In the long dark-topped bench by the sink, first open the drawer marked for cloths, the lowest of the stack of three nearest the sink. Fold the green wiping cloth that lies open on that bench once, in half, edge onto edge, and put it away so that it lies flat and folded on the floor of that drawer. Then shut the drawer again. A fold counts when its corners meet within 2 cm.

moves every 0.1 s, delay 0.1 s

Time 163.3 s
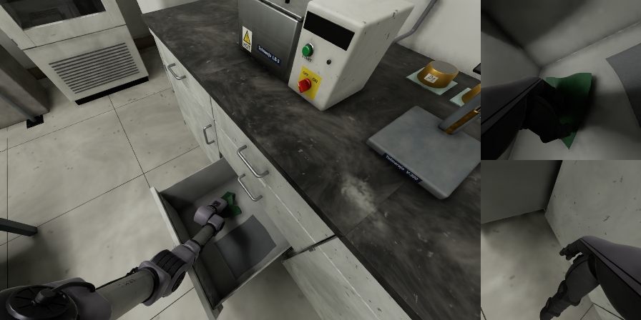C557 R556704195479590463544543579096t515488623i526605624m505606625r484606622l460602603e507635131 L476758332500600499452499412028t515475624i522432626m505432625r489460566l473463560e448653256 E529557

Lt500496500i499506500m500504500
Lt500496500i499506500m500505500
Lt500496500i499506500m500504501
L498505495t500495500i499506500m500504501
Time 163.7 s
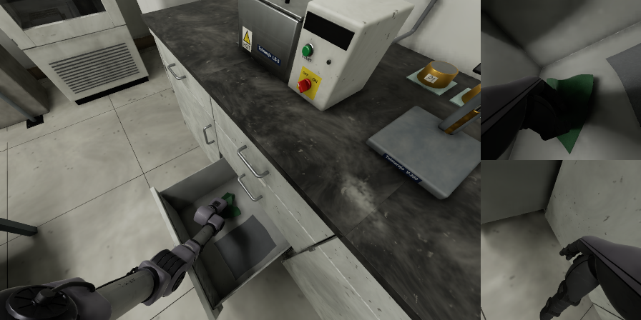C557 R556704195479590463544543579096t515488623i526605624m505606625r484606622l460602603e507635131 L476758332500600499452499412016t515470624i522439626m505438625r489460566l473463560e448653256 E529557

Lt500495500i499506500m500504501
Lt500495500i499506500m500505500
L498504494t500495500i499507499m500505500
Lt500494500i499507499m500505500
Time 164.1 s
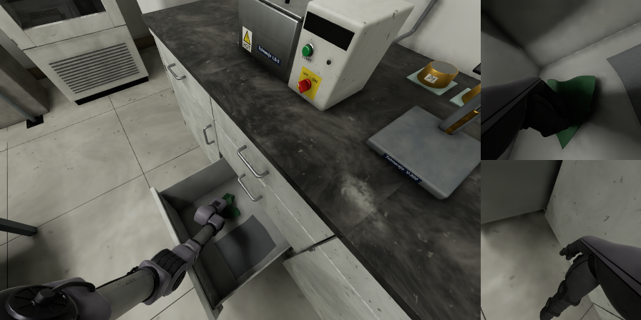C557 R556704195479590463544543579096t515488623i526605624m505606625r484606622l460602603e507635131 L476758332500600499452499412006t515466625i521446626m505444625r489460566l473463560e448653256 E529557

Lt500493499m500505500
L498504495t500492499m500505500
Lt500492499m500504500
L499504496t500492499m500499500
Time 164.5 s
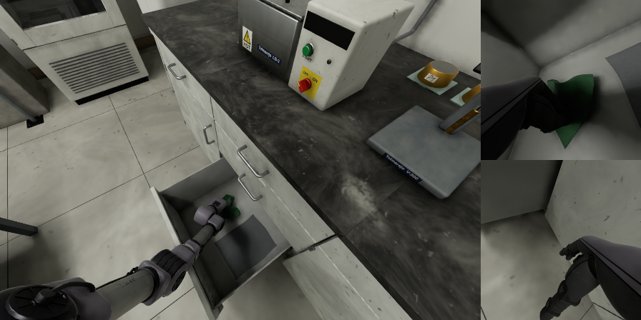C557 R556704195479590463544543579096t515488623i526605624m505606625r484606622l460602603e507635131 L476758332499600499452499412000t515462625i520453625m505450625r489460566l473463560e448653256 E529557

Lt500491499i500501500
Lt502479492i499509496m500508496r500500499l500500499
Lt505465482i499518492m500516492r500500497l500500497
Lt508455471i498525487m500522487
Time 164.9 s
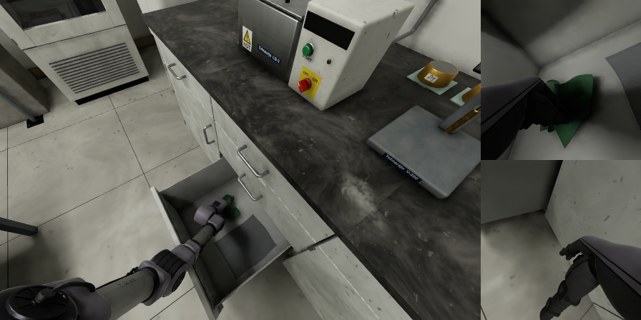C557 R556704195479590463544543579096t515488623i526605624m505606625r484606622l460602603e508635131 L476758331499600498452498412000t514459626i521451625m505451625r489460566l473463559e448653256 E529557

L499503498r500500497l500500497
Lt508457473m500517488r500500497l500500498
Lt508458473r500500497l500500498
Lr500500497l500500498
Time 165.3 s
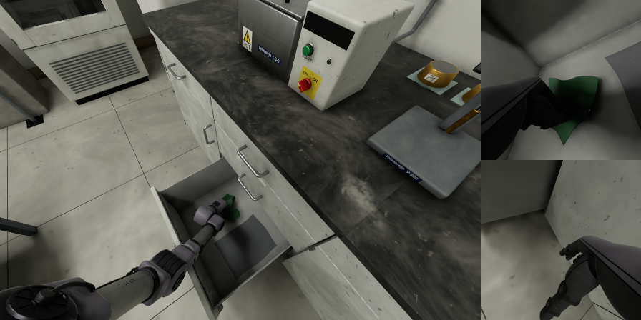C557 R556704195479590463544543579096t515488623i526605624m505606625r484606622l460602603e507635131 L476758331499600498452498412000t514456624i520452625m505456623r489460562l473463556e448653256 E529557

Lr500499497l500499498
Lr500499497l500499498
Ll500499498
Lr500499498
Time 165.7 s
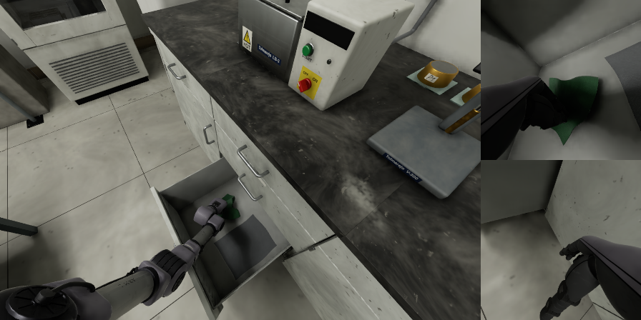C557 R556704195479590463544543579096t515488623i526605624m505606625r484606622l460602603e507635131 L476758331499600498452498412000t514456624i520452625m505456623r488459558l473462553e448653256 E529557

L500497499l500499499
L499491498r500498499l500499499
L499485498500500501500l500499499
L499482499499500501500l500499499
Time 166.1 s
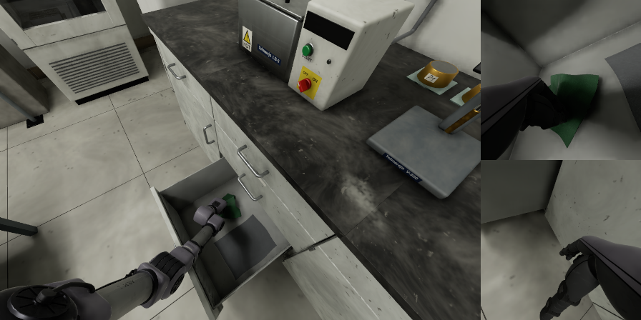C557 R556704195479590463544543579096t515488623i526605624m505606625r484606622l460602603e507635131 L475757331499600498452498412000t514456624i520452625m505456623r488458556l472461552e447654254 E529557

L501482500
L501483501499500500500
L501488501t501501500i500498500m500494502r500501502l500501502
L500494501r500502505l500502504
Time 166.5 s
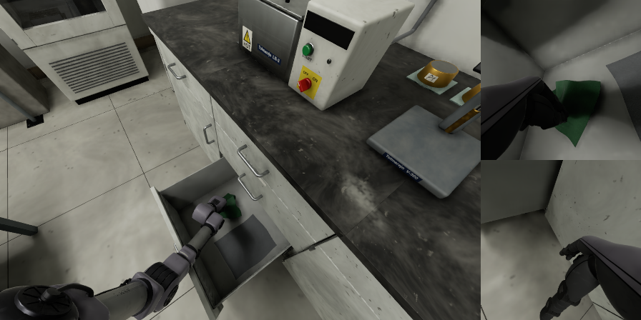C557 R556703195479590463544543579096t515488623i526605624m505606625r484606622l460602603e507635131 L475749331498600497452496412000t514456624i520452625m505456623r488457556l472460551e444655247 E529557

Lt501500500r500502507l501502506
Lt503479491i499511495m500506496r500500501l500500501
Lt503476490i499513495m500508495r500499497l500499498
Lt502483493i499509497m500505498r500499497
